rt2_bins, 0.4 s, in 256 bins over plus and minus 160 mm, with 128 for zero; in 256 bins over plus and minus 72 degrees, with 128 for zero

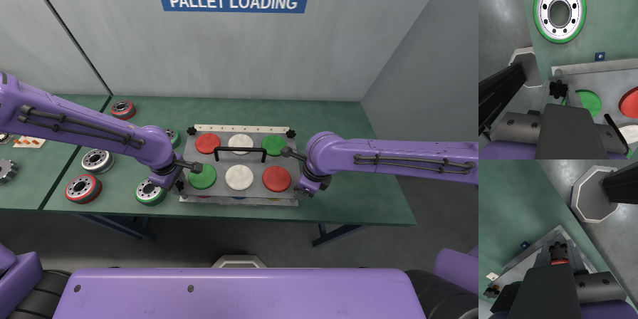R 351 -192 109, 0 0 -100, -87 49 0, 34. L 367 194 110, -1 0 -100, 95 -32 -1, 34. Base. Head 0 57. Camera 119 1 647, 54 0 -84, 0 -100 0

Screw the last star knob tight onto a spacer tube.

0 127 130 128 128 128 56 199 128 129 128 128 128 58 199 128 128 128 128 128
